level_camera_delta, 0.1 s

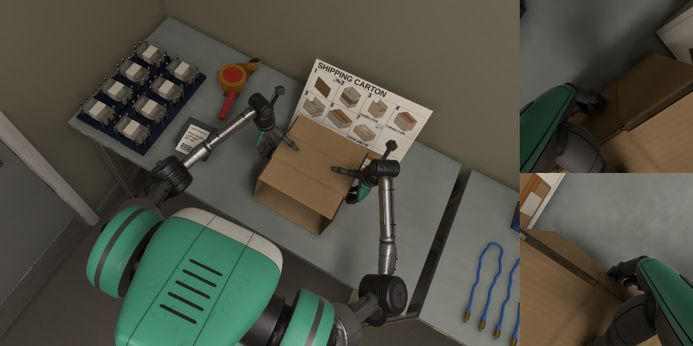R 358 1149 511, -64 67 38, 58 74 -34, 96, tips 15 -12 123, 21 106 124, 4 107 125, -13 107 122, -27 102 103. L 173 1158 620, 70 57 -42, 48 -82 -30, 96, tips 15 14 122, 21 -106 124, 4 -107 125, -12 -107 122, -28 -104 102. Base. Camera 2122, 7 91 42, 100 -8 0

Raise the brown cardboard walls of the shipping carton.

R496503503500500501499t500501499i500499501m500499501r500500500 L504504498500500501494t499494501i500500500m499502500r500501500l500500500 B500500500
